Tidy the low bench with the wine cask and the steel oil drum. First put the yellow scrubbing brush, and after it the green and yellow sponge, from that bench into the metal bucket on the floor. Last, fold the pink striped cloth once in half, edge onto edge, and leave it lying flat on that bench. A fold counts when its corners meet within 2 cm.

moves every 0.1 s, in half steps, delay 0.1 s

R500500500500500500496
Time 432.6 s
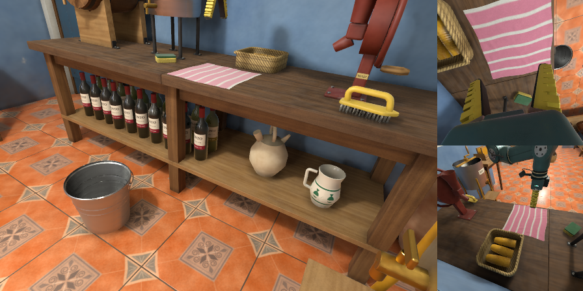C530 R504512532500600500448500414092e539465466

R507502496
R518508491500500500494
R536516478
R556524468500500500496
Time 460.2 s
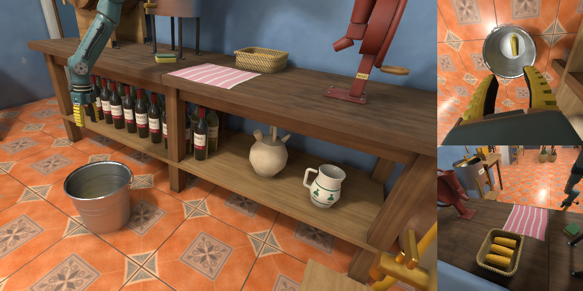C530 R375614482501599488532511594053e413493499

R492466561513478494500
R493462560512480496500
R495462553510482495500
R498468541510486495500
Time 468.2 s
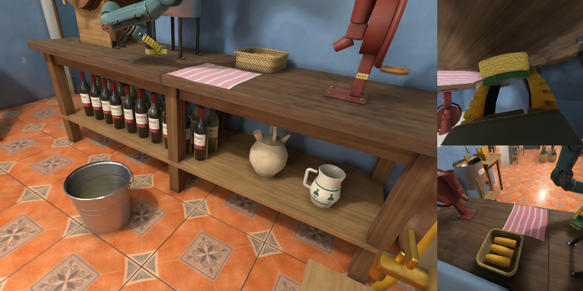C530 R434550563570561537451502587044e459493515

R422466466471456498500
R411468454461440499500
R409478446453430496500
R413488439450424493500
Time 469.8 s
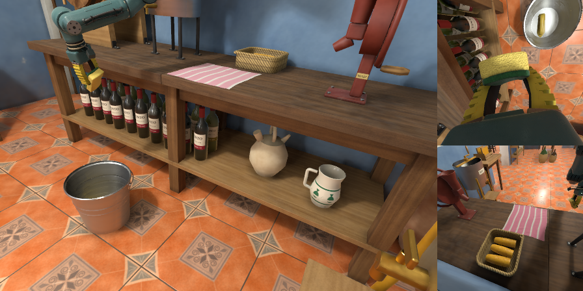C530 R377577500508597525470526408044e435492518

R496594405478440498500e456500449
R507592405478440498500e457494440
R518588410478440501500
R528578421479444499500
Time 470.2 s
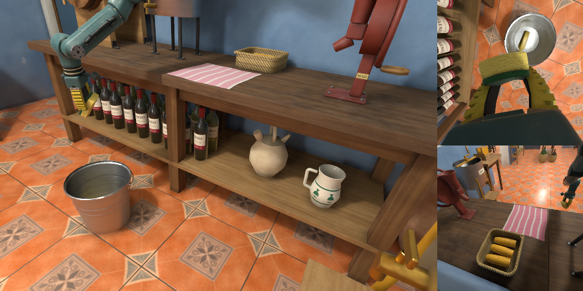C530 R377597480502599512513512402044e425492506

R531564435481452500500
R525546449486462500500
R522530469490474501500
R513516482493484500500
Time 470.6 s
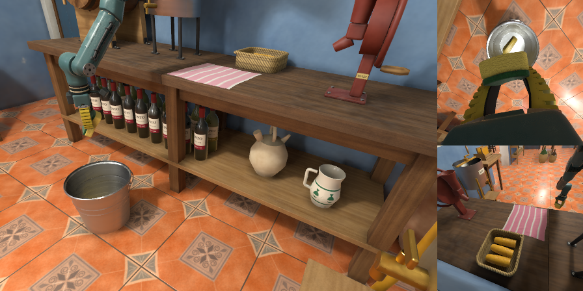C530 R383610467500600502545502410044e418491492

hold
hold
R498500499
hold
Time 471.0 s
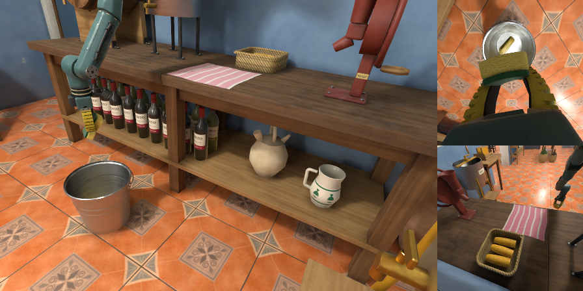C530 R384611466500600500549500413044e417490488

hold
R500500500
R505506508
R511512516e498500496
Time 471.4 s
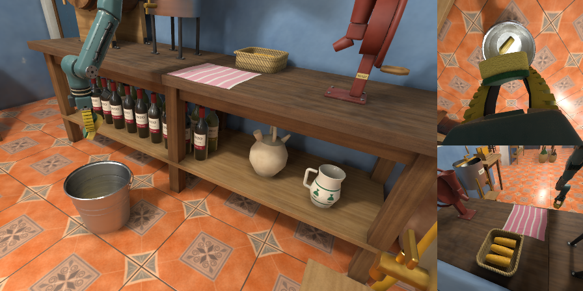C530 R384611466500600500549500413044e417490488

R516516527e491492487
R520512529e488486481
R516508527
R509502515
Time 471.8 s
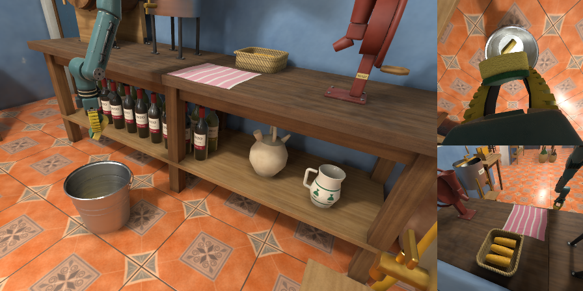C530 R388614471500600500549500413044e416488486

hold
hold
R502500501
hold
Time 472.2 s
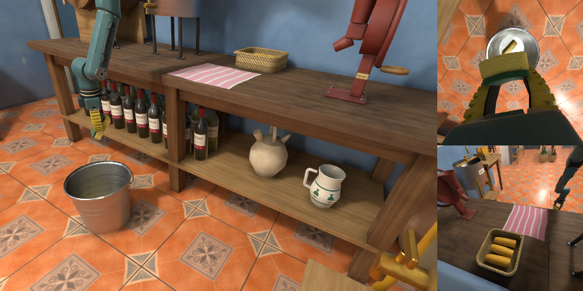C530 R389614472500600500549500413044e415487484

R500502500
R498506499e501508503
R500512500e498512499
R500520500e499520497
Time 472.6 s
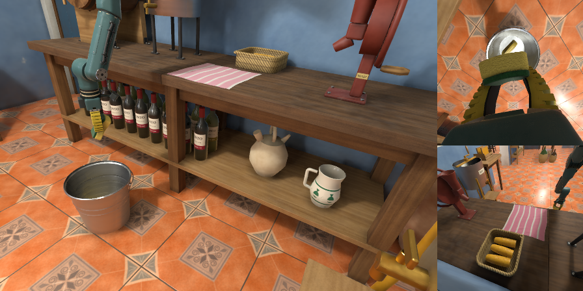C530 R389615473500600500549500413044e415488485

R500526500e500526500
R502534501e498534499
R500540500e500540500
R500546500e509552513
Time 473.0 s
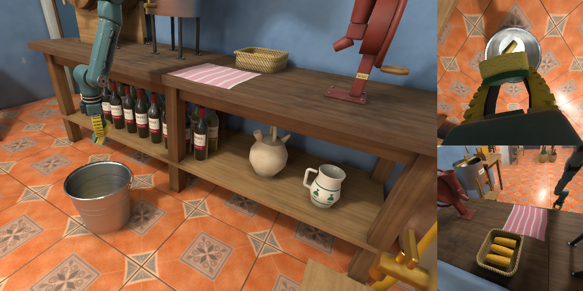C530 R389620473500600500549500413044e415493485

R500550500e530572547
R500550500e527568540
R501550503e511554516
R494548494e501546503
